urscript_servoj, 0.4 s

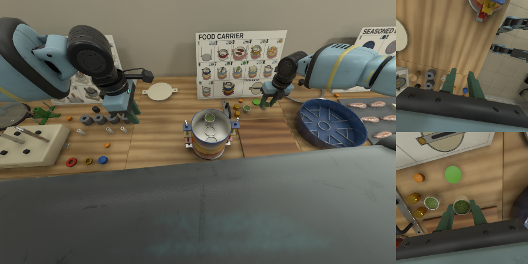R joints 112 49 -117 77 97 -66 29, 551 -384 63, 0 0 -100, -4 -100 0, 37. L joints 114 43 -93 115 93 -88 -18, 432 173 202, 0 -1 -100, -100 0 0, 27. Torso joints 459. Base. Head -6 60. Camera 147 -7 558, 49 -5 -87, -10 -99 0
servoj([1.9591, 0.8483, -2.0385, 1.3493, 1.6980, -1.1524, 0.5048]) # right
rq_move(170) # right
servoj([1.9945, 0.7521, -1.6185, 2.0101, 1.6241, -1.5441, -0.3165]) # left
rq_move(191) # left
set_torso([0.459])
set_base([0.000, 0.000, 0.0000])
set_head([-0.1009, 1.0512])

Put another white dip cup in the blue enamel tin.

servoj([2.0659, 0.8597, -2.0354, 1.4986, 1.6965, -1.2308, 0.6312]) # right
rq_move(177) # right
servoj([1.9968, 0.7531, -1.6171, 2.0108, 1.6252, -1.5453, -0.3167]) # left
set_base([0.000, 0.000, 0.0001])
set_head([-0.0990, 1.0500])
